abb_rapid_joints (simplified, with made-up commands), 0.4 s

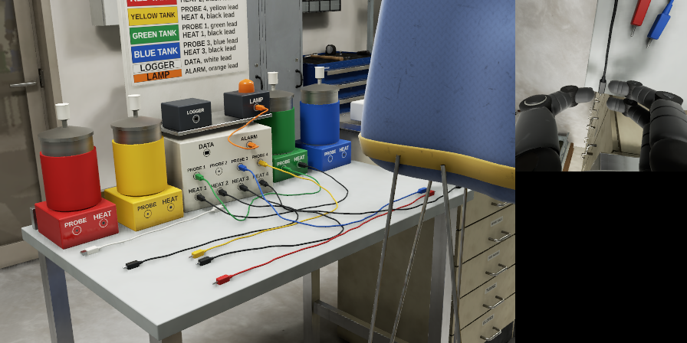R joints 90 97 -125 108 -58 -20 97, 363 -783 39, -2 -17 -98, 100 1 -2, 19, tips 0 -22 159, 15 20 160, -15 20 160. Torso joints 857. Base. Camera -270 896 575, 62 -73 -28, -77 -64 -3
MoveAbsJ [89.6,97.4,-125.4,107.7,-58.1,-20.4,97.4], v10, fine, tool0;
g_MoveTo 19.3;
Set_thumb [0.0,-21.9,158.6];
Set_index [15.2,19.8,159.9];
Set_middle [-15.2,20.0,159.7];
Set_torso [856.6];
Set_base [0.0,0.0,0.0];

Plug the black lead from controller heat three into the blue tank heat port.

MoveAbsJ [88.4,96.5,-126.5,106.7,-54.9,-20.0,94.2], v40, fine, tool0;
Set_thumb [0.0,-21.0,159.0];
Set_index [15.2,19.5,160.3];
Set_middle [-15.2,20.1,159.7];
